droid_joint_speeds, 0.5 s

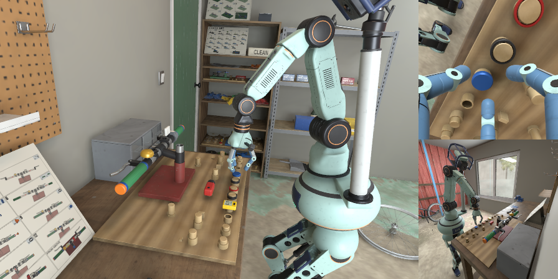R joints -18 5 131 -4 36 21, 313 103 958, 1 0 -100, 100 -1 1, 49, tips 0 -32 147, 28 16 146, -29 16 147. Torso joints 267. Base. Camera 279 1077 1410, 15 -93 -34, -98 -17 5

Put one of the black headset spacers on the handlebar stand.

[0.00, 0.00, 0.00, 0.00, 0.00, -0.01, 0.66, 0.000, 0.000, 0.000, 0.000, 0.000, 0.000, 0.000, 0.000, 0.000, 0.000, 0.001, 0.073, 0.010]
